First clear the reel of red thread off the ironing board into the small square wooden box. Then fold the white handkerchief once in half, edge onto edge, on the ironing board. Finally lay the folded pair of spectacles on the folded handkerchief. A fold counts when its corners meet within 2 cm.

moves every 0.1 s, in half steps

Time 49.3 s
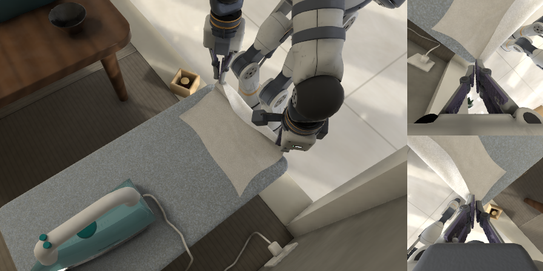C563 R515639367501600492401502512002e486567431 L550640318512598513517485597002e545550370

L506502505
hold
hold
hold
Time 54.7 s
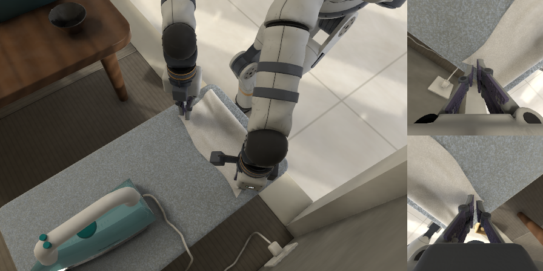C563 R493661351503600495401504512000e493589420 L529660303501600505518495598000e542568357

R505524497 L504528514
R496520499 L502524504
R489516501 L499520494
R486508502 L497512488
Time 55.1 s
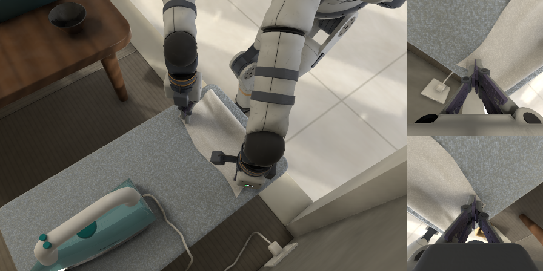C563 R493665351503600495401504512000e494592420 L529665304501600505518494598000e541571356

R483504502 L496506482
R483502502 L496502482
R485504503 L498504483
R488504503 L497504485
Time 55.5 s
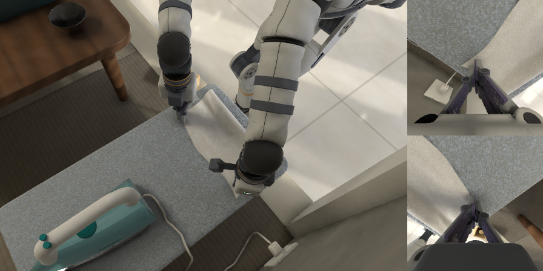C563 R489666351503600495401504512000e493593420 L528666301501600506518494598000e542573353

R489504501 L497504488
R493504499 L499506492
R498500499 L500504497
R500490500 L501494498
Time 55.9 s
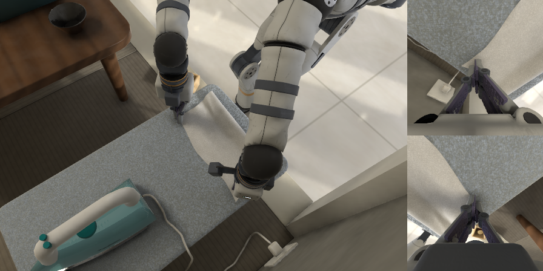C563 R488666352503600495401504512000e493593420 L528666299501600505518494598000e543575352

R500478500 L500482500
R500464500 L500466500
R500458500 L500456500e498478512
R500464500e495488503 L502462501
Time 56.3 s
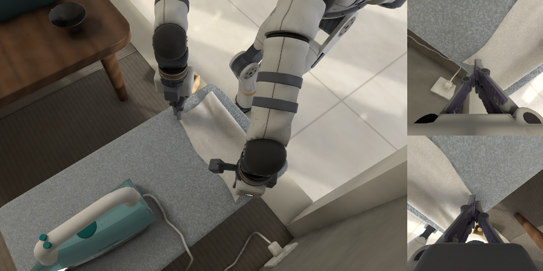C563 R488660352503600494401504512000e492589421 L528660299501600505518495598000e543571354

R500474500e496494502 L500474500
R500488500 L500488500
hold
hold
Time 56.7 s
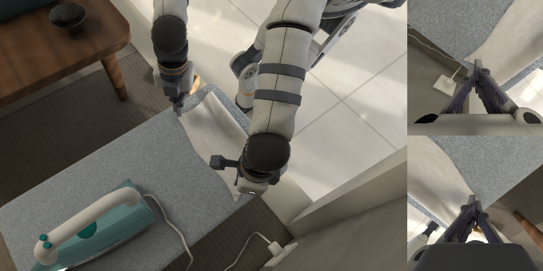C563 R488657352503600495401504512000e492588421 L528657299501600505518494598000e543569355

R500500500
L500500500
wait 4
L497504500504502498510
L494510501510502497515
R500500500 L493516499515504497500
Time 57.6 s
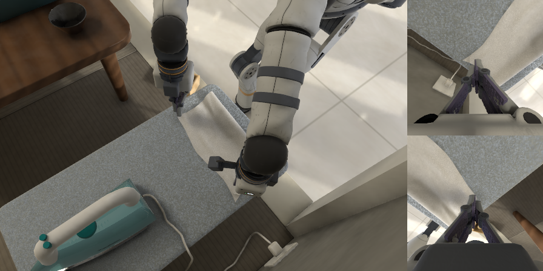C563 R488656352503600495401504512000e492588421 L528658299503600508519491598000e543571353

L491518498517504498520
L493518499517504498500
L496518499511502499500
L497516500506502499500
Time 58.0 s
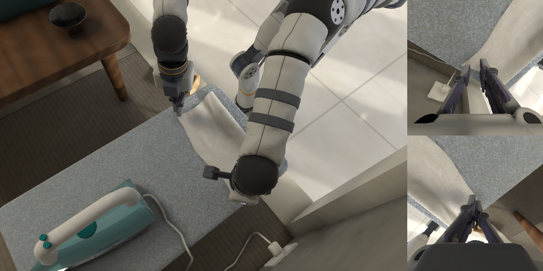C563 R488656352503600494401504512000e492588421 L526661299505598519521480596020e546579346

L499514502
L500510503
L501508506
L501506508
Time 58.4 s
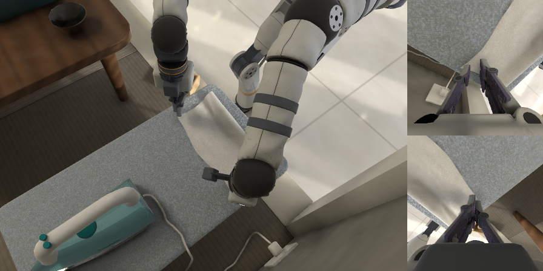C563 R488656352503600495401504512000e492588421 L526664300505598520522480595020e546580346

L501504508
L501504508
L501504508
L502506507
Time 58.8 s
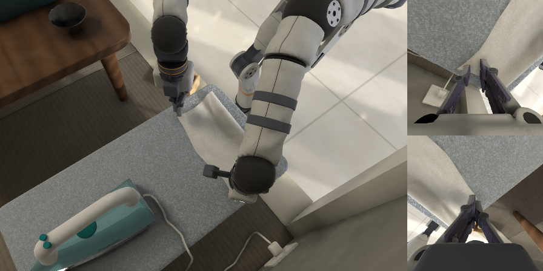C563 R488656352503600495401504512000e492588421 L526665301505598520522480595020e545579347

L502508504
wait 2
R500500500
hold
L502492501
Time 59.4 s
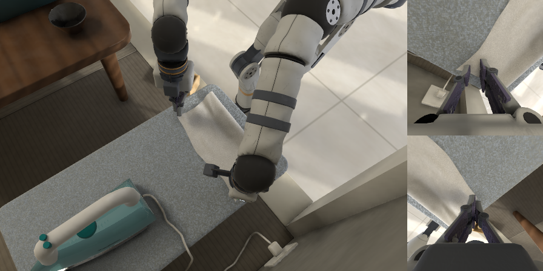C563 R488656352503600495401504512000e492588421 L526665302505598519522480596020e545579348

L500480500
L500466497
L500460497
L501464498
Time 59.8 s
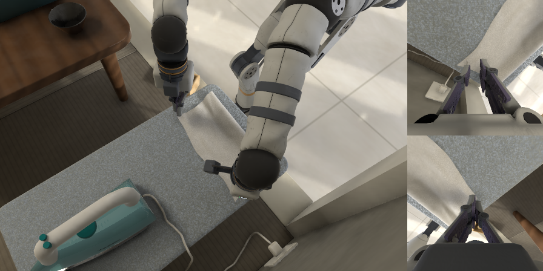C563 R488656352503600495401504512000e492588421 L526658302505598520522480595020e545576348

L500474500
L500486500
L500494500
hold
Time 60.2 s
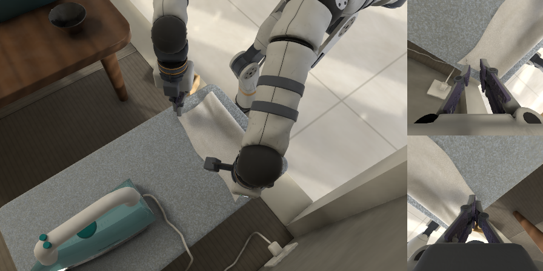C563 R488656352503600495401504512000e492588421 L526656302505598520522480595020e545573349

hold
hold
L497514490
L495528483502498501500
L496536482
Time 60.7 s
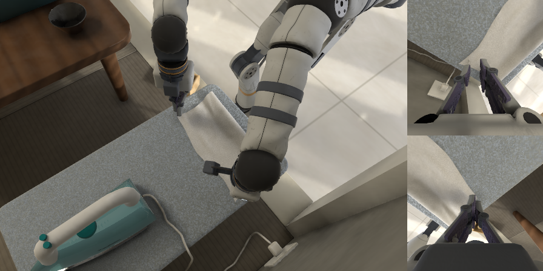C563 R488656352503600495401504512000e492588421 L526658300505598520521479595020e546577347

L497532488
L499528494
L500524500
L501514506
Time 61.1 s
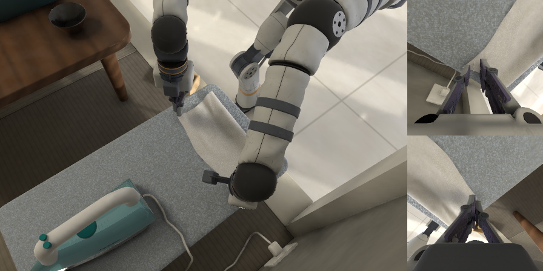C563 R488656352503600495401504512000e492588421 L526664298504598521521479595020e548582344

L503506510500500500500
L503500512
L504500514
L503500515
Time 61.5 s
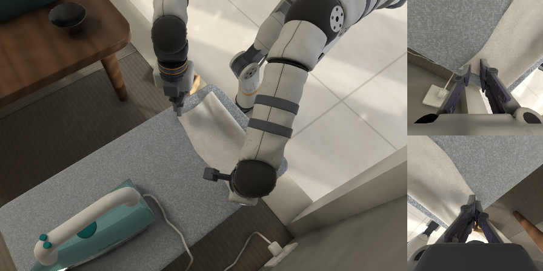C563 R488656352503600495401504512000e492588421 L526665301504598521521479595020e546580346

L502500514
L501502511
L502504507
hold
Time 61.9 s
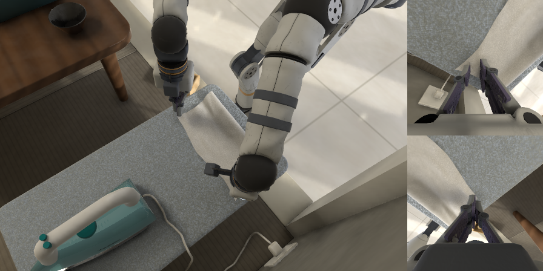C563 R488656352503600495401504512000e492588421 L527665303504598520521479595020e545578348

hold
L499502502
L499500502
L500484500
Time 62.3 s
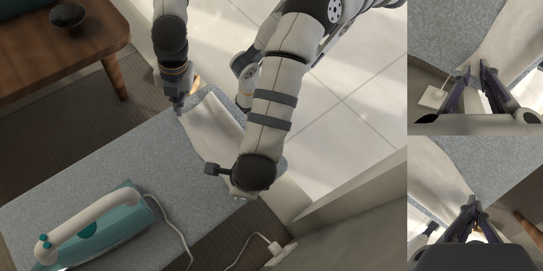C563 R488656352503600495401504512000e492588421 L527665303504598521521479595020e545578348

L500468500
L500458500
L502462501
L500476500e498490506
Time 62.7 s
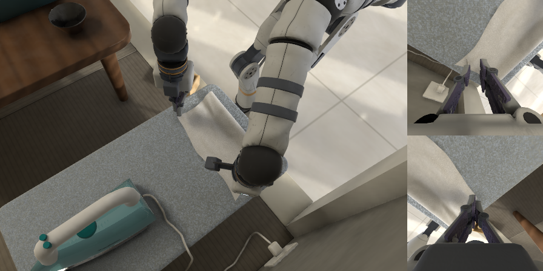C563 R488656352503600495401504512000e492588421 L527658303504598520521479595020e545573349

Le498500503
L500500500
hold
hold
L501506498494500501497
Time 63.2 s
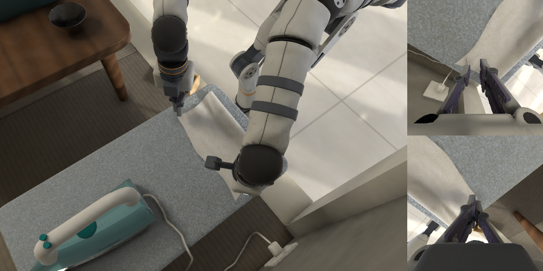C563 R488656352503600495401504512000e492588421 L527657303504598521521479595020e545573350

L504512498488500503495
L504516498482500504500
L507520498479500504500
L507520498482500504497
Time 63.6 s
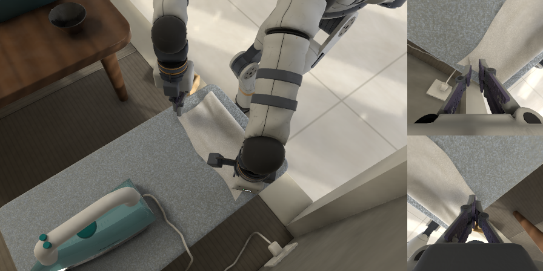C563 R488656352503600495401504512000e492588421 L528660303502600510521490597015e543570354

L504518498488502503500
L501516498492502501500
L500516500
L502516501
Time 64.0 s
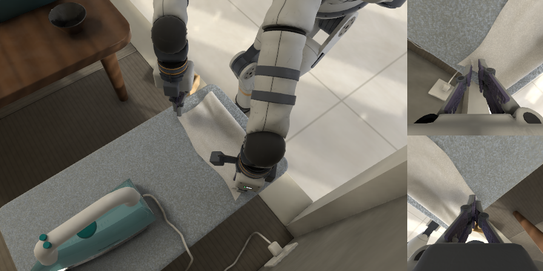C563 R488656352503600495401504512000e492588421 L528663302501600503522497597013e541570356

L500514500500500500496
L500510500
L500506500
L500502497
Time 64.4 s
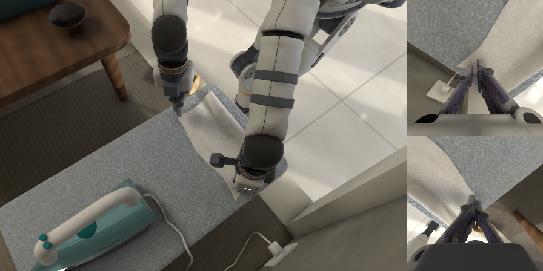C563 R488656352503600495401504512000e492588421 L528666302501600503522497597009e541571356

L498500496500500500495
L499502494
L499502494
L499502494
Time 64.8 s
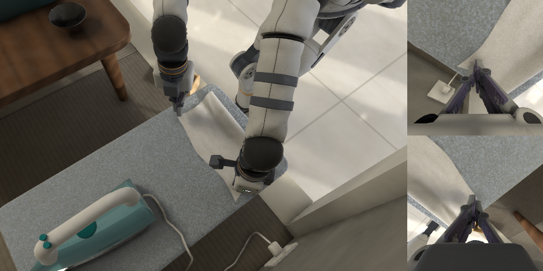C563 R488656352503600495401504512000e492588421 L528666301501600503522497597001e542572355

hold
L500502497
hold
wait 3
L500496500503500500500
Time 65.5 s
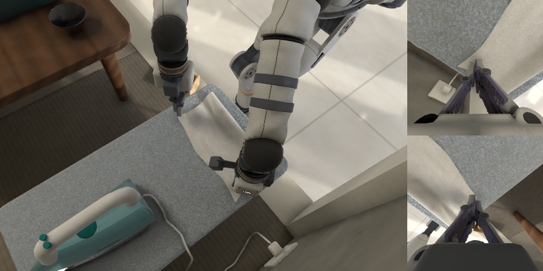C563 R488656352503600495401504512000e492588421 L528666301501600503522497597001e542572354

L500490497507498498500
L498486493510498497500
L497488490512500497500
L496494486515500497500
